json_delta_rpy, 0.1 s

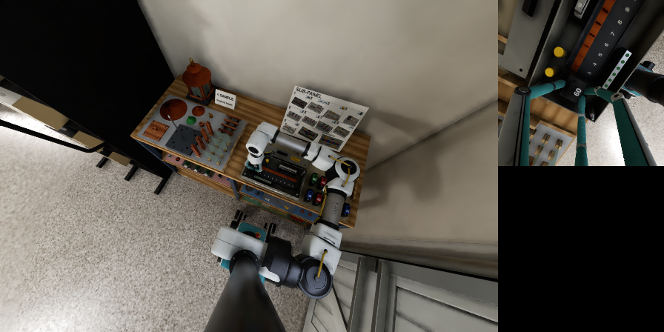R 431 112 83, 1 1 -100, -100 5 -1, 30, tips 0 -43 202, 8 7 203, -9 7 203. Base. Camera 88 15 989, 35 14 -93, 36 -93 0

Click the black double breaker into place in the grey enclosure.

{"arm": {"grip": 0.09}}
